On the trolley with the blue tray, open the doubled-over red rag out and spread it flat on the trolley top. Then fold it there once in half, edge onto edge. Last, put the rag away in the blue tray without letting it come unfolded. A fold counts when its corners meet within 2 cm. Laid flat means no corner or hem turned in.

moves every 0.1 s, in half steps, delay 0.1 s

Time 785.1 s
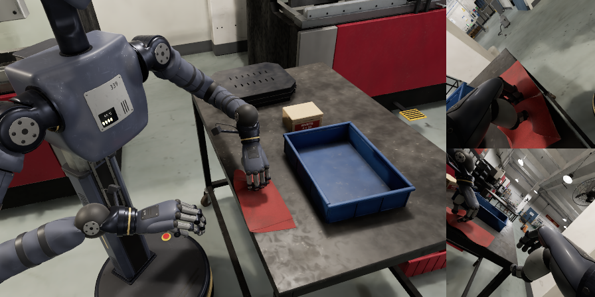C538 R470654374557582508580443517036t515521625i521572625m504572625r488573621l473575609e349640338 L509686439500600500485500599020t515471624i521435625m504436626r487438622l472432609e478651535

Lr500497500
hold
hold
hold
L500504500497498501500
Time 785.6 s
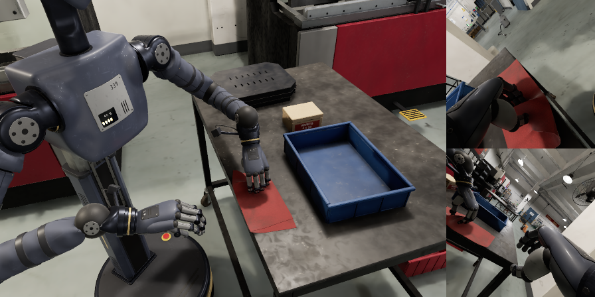C538 R470654374557582508580443517036t515521625i521572625m504572625r488573621l473575609e349640338 L509686439500600500485500599022t515472624i521435625m504435625r487434622l472432609e477651535

L501506498
L498506499
L500508500t500499500
hold
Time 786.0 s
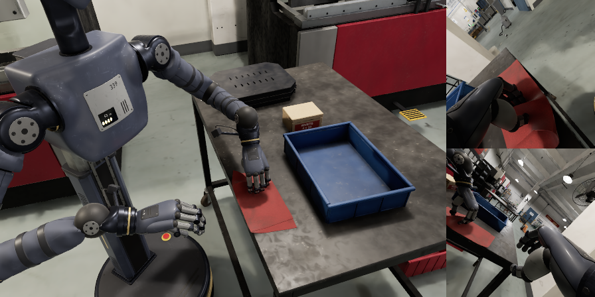C538 R470654374557582508580442517036t515521625i521572625m504572625r488573621l473575609e349640338 L509687439500600499485501599023t515473624i521435625m504435625r487434622l472432609e477651535

hold
Lt500504500i500494500m500495500r500495500l500496500
L499506502t500514500i500484499m500487500r500489500l500488500
L499506502502502501500t501525500i500473499m500484501r500482500l499480500
Lt501537498i500465497m500479501r500477500l499477497
L499506502500500500500t502541495i500477500m500469499r501481500l500479494
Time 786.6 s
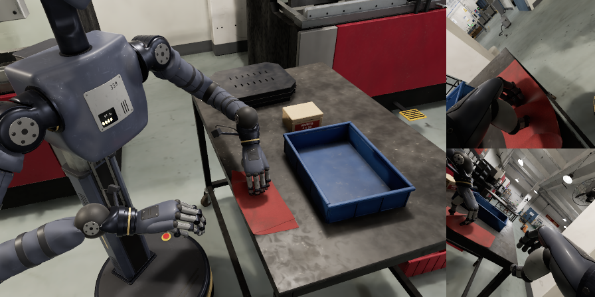C538 R470655374557582508580443517036t515521625i521572625m504572625r488573621l473575609e349640338 L509687439500600500485500599053t515486624i521414625m504422625r487420622l471415610e477651535

Lt501533493i500491501m501468498r500484499
Lt501516495m501472496r500489499
L500504500t499495502i500501500m501484496
Lt499487505m500493498
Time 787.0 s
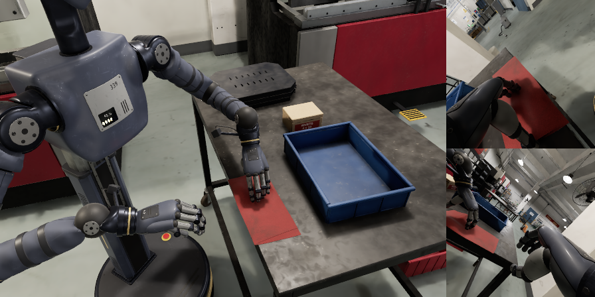C538 R470654374557582508580443517036t515521625i521572625m504572625r488573621l473575609e349640338 L509687439500600499485501599096t516523619i521398625m505388623r488399621l472399604e477651535

L500504500t499488505m499508502
Li500500501m499513504
L500506500t499494502m500512503
Lt500492503i500507502m500505502r500505500l500503502
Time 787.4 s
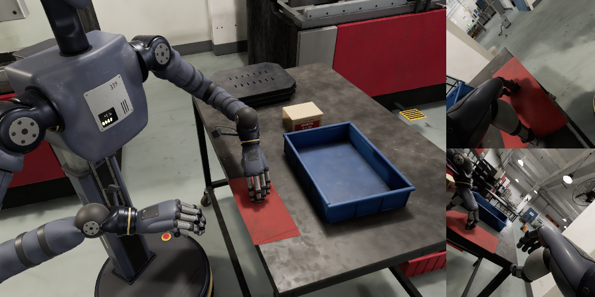C538 R470654374557582508580442517036t515521625i521572625m504572625r488573621l473575609e349640338 L509687439500600499485501599096t515512623i521397625m504392624r487398621l472399604e477651535

Lt500485504i500510502m500505502
Lt500479504i500513502m500507501l500504502
L501508503t500483504i500510501r500503500
L501508503t501491502i500504500m500503500l500501500
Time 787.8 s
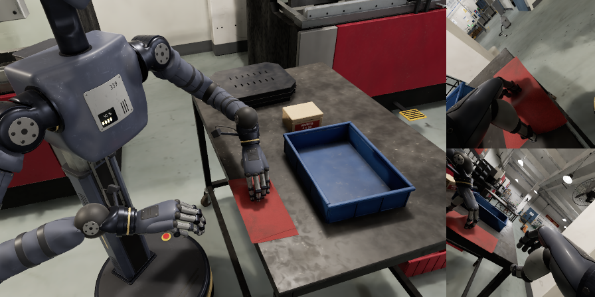C538 R470654374557582508580442517036t515521625i521572625m504572625r488573621l473575609e349640338 L509687439500600499485501599085t514503626i521407627m504398626r488402621l472403606e477651535

L499506502t501497500r500503500l500501500
L500506500t500501500i500498499
L500504500t500502500i500498499
Lt500502500r500501500l500498499
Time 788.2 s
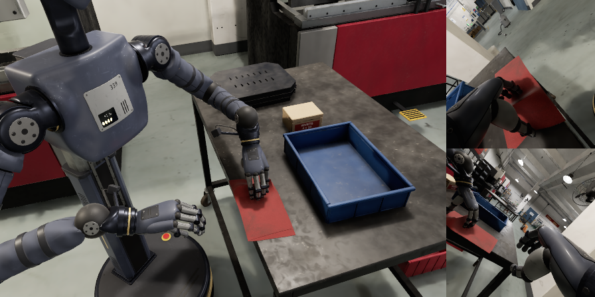C538 R470655374557582508580443517036t515521625i521572625m504572625r488573621l473575609e349640338 L509687439500600500485500599083t515502626i521408626m504399626r488405621l473408608e477651535

Lt501503500i500498500
Lm500499500
Lt501503500i500499500
L500504500
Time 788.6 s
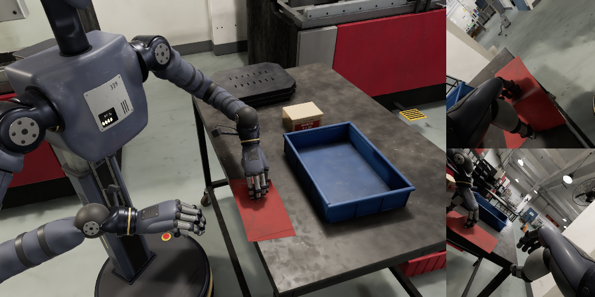C538 R470654374557582508580443517036t515521625i521572625m504572625r488573621l473575609e349640338 L509687439500600500485500599087t515504625i521406626m504399626r488406621l473409608e477651535

Lt500502500
L500504500r500501500l499497499
hold
L499506502
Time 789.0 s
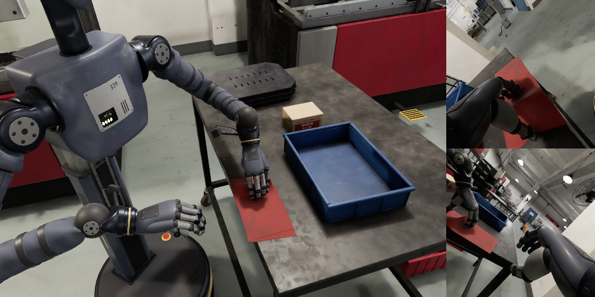C538 R470654374557582508580443517036t515521625i521572625m504572625r488573621l473575609e349640338 L509687439500600499485501599089t515507625i521406626m504399626r488407621l473408608e477651535

hold
hold
hold
L499494502500500500500t500495501i500502500m500502500
L502482501498500499500t500486502i500507500m500504500
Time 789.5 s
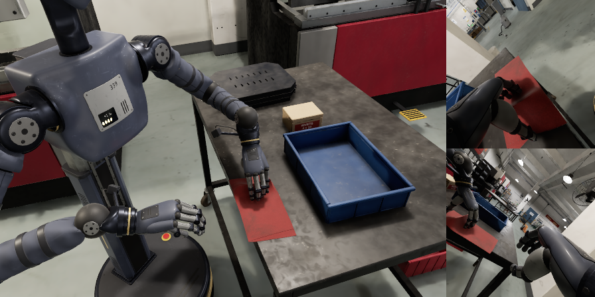C538 R470654374557582508580443517036t515521625i521572625m504572625r488573621l473575609e349640338 L509686439500600500485500599088t515506625i521406626m504399626r488407621l473407608e477651535

L516472498t501478502i500511500m500506500
L529468496t501479501i500511500m500506500r500501500
L538474495t500509498i500500499m500502500r500504500l500503501
L527488497t499508498i500497500m500505500r500506500l500504501
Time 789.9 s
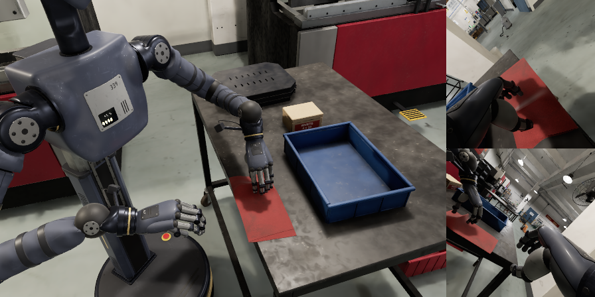C538 R470654374557582508580443517036t515521625i521572625m504572625r488573621l473575609e349640338 L514680438500600499485501599060t516486627i521417626m504405625r488408621l473408608e481649534

Lt499506498m500505500
L500500500
Lt500499499m500505500
Lt501498500i500502500m500502500
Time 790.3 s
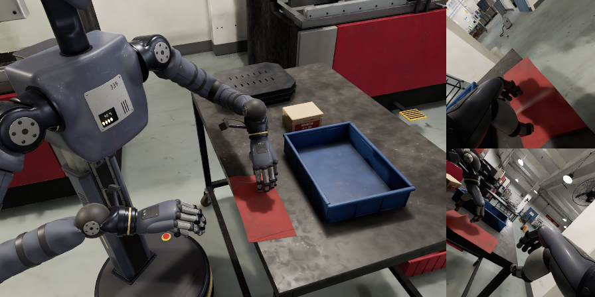C538 R470654374557582508580443517036t515521625i521572625m504572625r488573621l473575609e349640338 L516680438500600499485501599066t515493625i521413626m504411625r488413621l474414610e482649533

L500500500t500501500i500499500r500501500
L513502499t500498500m500501500l499498499
L529506498t500491500i500502500m500503500
L531512497t500499500i500502500
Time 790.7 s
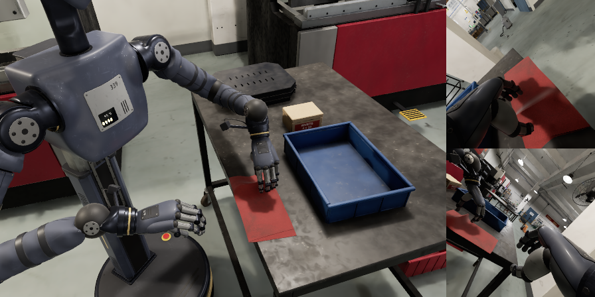C538 R470654374557582508580443517036t515521625i521572625m504572625r488573621l473575609e349640338 L519681438500600499485501599062t515490625i521413626m504413625r488414621l473416610e483649532

L525516497t500494500i500503500m500503500
L513520499t500504500i500500499m500501500
L504522501
L499516502i500499500m500499500
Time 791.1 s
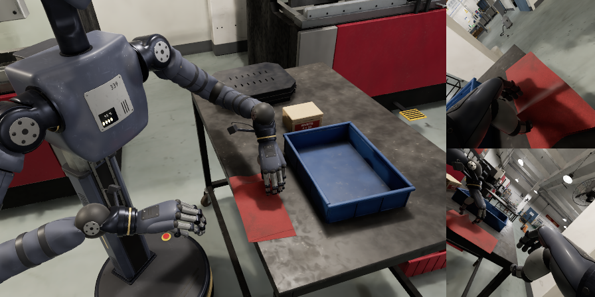C538 R470654374557582508580443517036t515521625i521572625m504572625r488573621l473575609e349640338 L522685438500600499485501599059t515490625i521415625m504415626r488414621l473416611e483650531

hold
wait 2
L500502500
L501508498
L501512498
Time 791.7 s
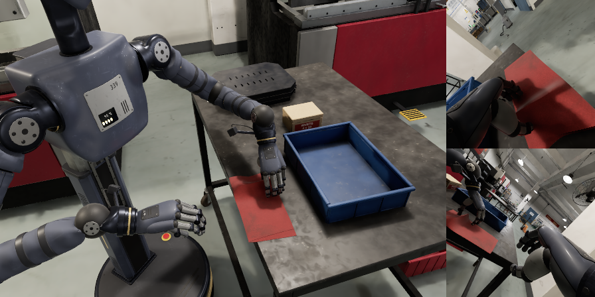C538 R470654374557582508580443517036t515521625i521572625m504572625r488573621l473575609e349640338 L522686438500600499485502599061t515491625i521415626m504415625r488414621l473416611e483650531

L501510498
L500510500
hold
L501508503
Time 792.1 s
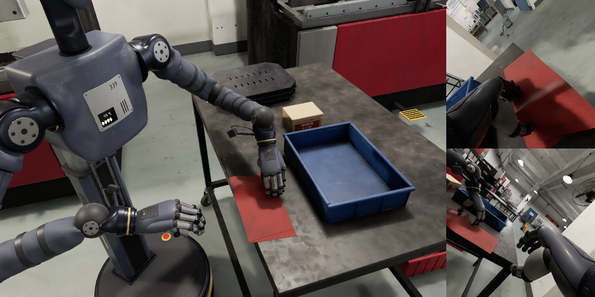C538 R470654374557582508580442517036t515521625i521572625m504572625r488573621l473575609e349640338 L522687437501600499485501599062t515492625i521415626m504415625r488414621l473416611e483650530

hold
Lt500499500
L500508500
hold
Lt500506500i500493500m500492500r500494500l500493498
L501508503t501516499i500482499m500481499r500486500l499487496
L501506503499500502500t501524497i500476496m500474498r500482500l499484494
Lt501524495i500486497m500476497r500487500
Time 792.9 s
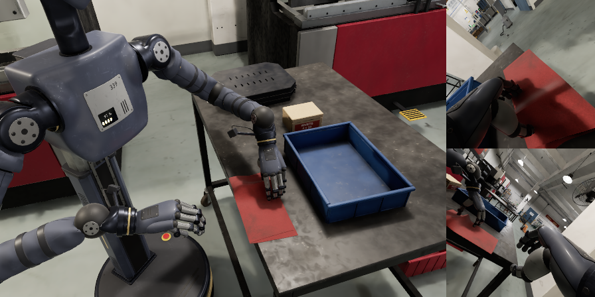C538 R470654374557582508580442517036t515521625i521572625m504572625r488573621l473575609e349640338 L522687437500600499485501599091t515504624i521398625m504398625r488401622l473405607e483650530

Lt501517494i500497499m500484497l500493496
L499504502i500502501m500501501r500498500l499495497
L498504499t500502498m500508502
L499506497t500494503i500502501m500510502l499496498
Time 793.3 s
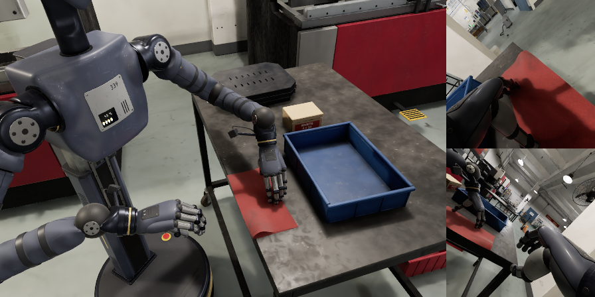C538 R470654374557582508580443517036t515521625i521572625m504572625r488573621l473575609e349640338 L522687437500600498485502599096t516521619i521394624m504387623r488394621l473400605e482650531

Lt499491504m500509502
Lt500492504m500509502
Lt501492503m500509502
Lt500492503m500508502
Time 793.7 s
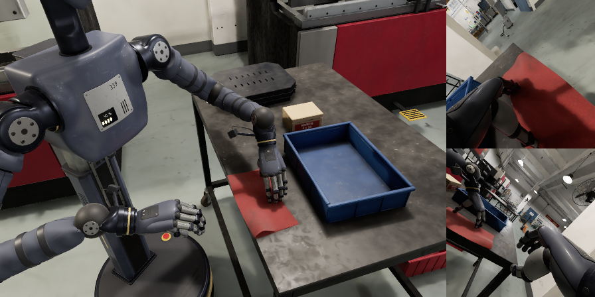C538 R470654374557582508580442517036t515521625i521572625m504572625r488573621l473575609e349640338 L522687437500600498485502599096t516516622i521396624m504393625r488394621l472396603e482650530

Lt499492503m500507502
L502508501t499492502
L501506503
Lt500494502
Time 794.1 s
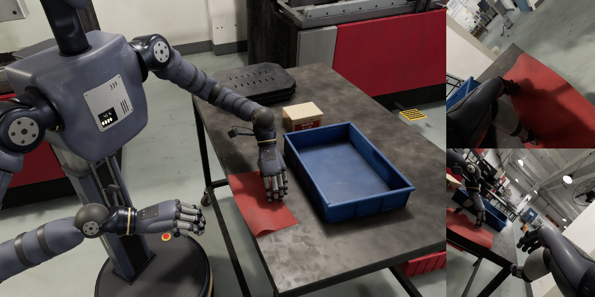C538 R470654374557582508580442517036t515521625i521572625m504572625r488573621l473575609e349640338 L522687437500600498485502599096t515511623i521396624m504396626r488394621l472396603e483650530

hold
L500506500t500495501
Lt500496501
Lm500503500
Lm500502500
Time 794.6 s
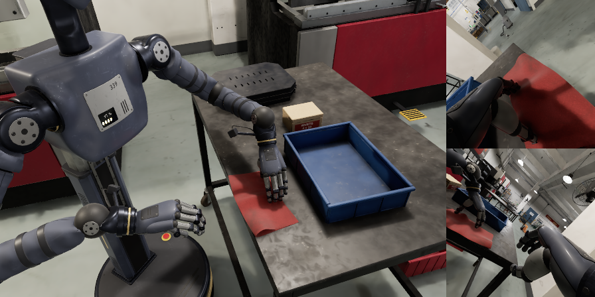C538 R470654374557582508580442517036t515521625i521572625m504572625r488573621l473575609e349640338 L522687437500600498485502599096t515510624i521396624m504397626r488394621l472396603e483650530

hold
Lt500497500m501501500
Lt500498500m501500500
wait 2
Lt500497500
Lm500500501
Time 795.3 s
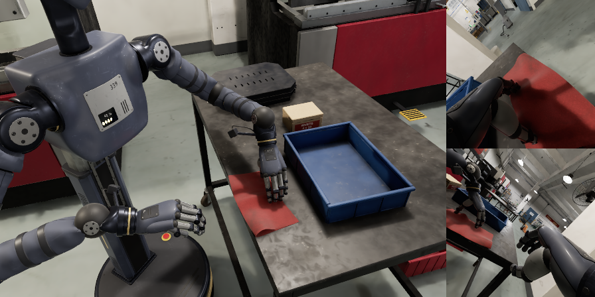C538 R470654374557582508580442517036t515521625i521572625m504572625r488573621l473575609e349640338 L522687437500600498485502599096t515510623i521396624m504396625r488394621l472396603e483650530

hold
Lm500499500
hold
Lt501498501
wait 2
Lm499499500
hold
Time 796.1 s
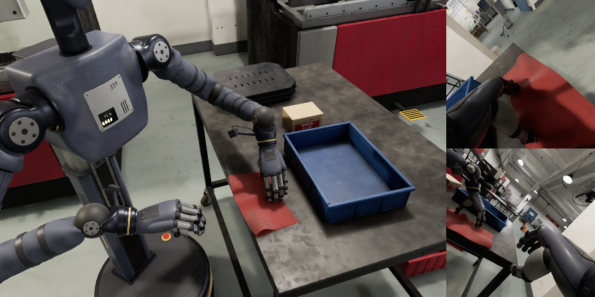C538 R470654374557582508580443517036t515521625i521572625m504572625r488573621l473575609e349640338 L522687437500600498485502599096t515509623i521395624m504395625r488394621l472396603e483650530

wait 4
Li500502500
Li500503501m500499501
Li500504501
Li500500501
Li500498500m500501500
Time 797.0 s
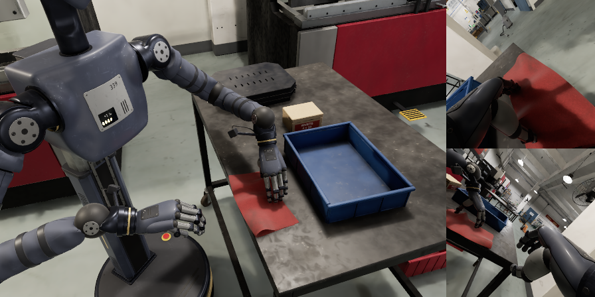C538 R470654374557582508580442517036t515521625i521572625m504572625r488573621l473575609e349640338 L522687437500600498485502599096t515508623i521398625m504394626r488394621l472396603e483650530

Lt501499500
Li500499500
hold
hold
Li500499500m501501500
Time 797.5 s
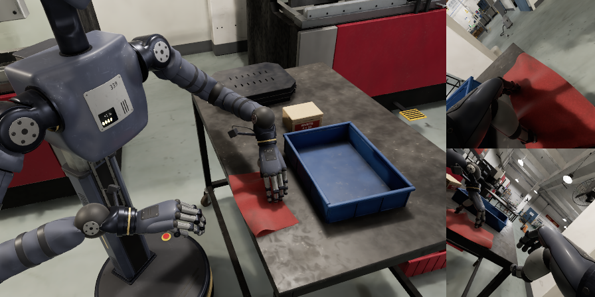C538 R470654374557582508580443517036t515521625i521572625m504572625r488573621l473575609e349640338 L522687437500600498485502599096t515509623i521396625m504394625r488394621l472396603e483650530

Lm501502500
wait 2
L499494502
L497480501502500501500
L495464502t500500501
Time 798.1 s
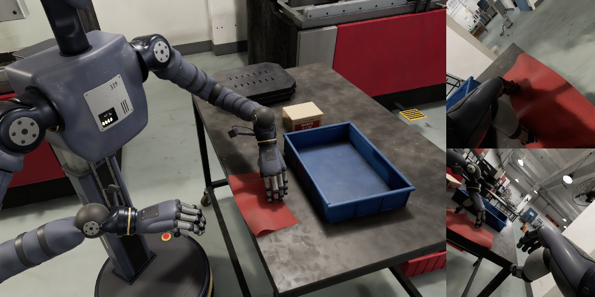C538 R470654374557582508580443517036t515521625i521572625m504572625r488573621l473575609e349640338 L522686437500600499485501599096t516508623i521395625m505395625r488394621l472396603e483650530

L488456504t499503500m499500500
L474458507t499503500m499499500
L462464511
L456478513t500501500
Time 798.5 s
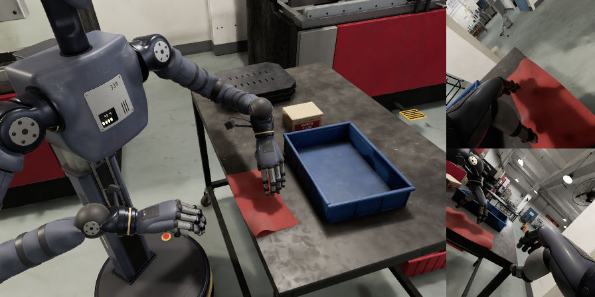C538 R470654374557582508580443517036t515521625i521572625m504572625r488573621l473575609e349640338 L518677438500600499485501599096t515511623i521395624m504395625r488394621l472396603e484647533

L458494514
L473500509
hold
hold
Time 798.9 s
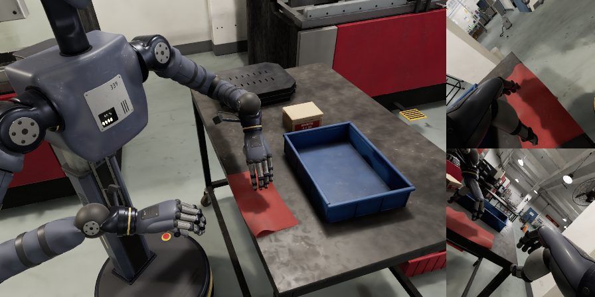C538 R470654374557582508580443517036t515521625i521572625m504572625r488573621l473575609e349640338 L511675441500600499485501599096t515511623i521395624m504395625r488394621l472396603e482646537

hold
hold
L489510500500488500500t500497501i500505501m500503500r500504500l500502501
L478520500500480500500t500489501i500514501m500512500r500512500l500509504
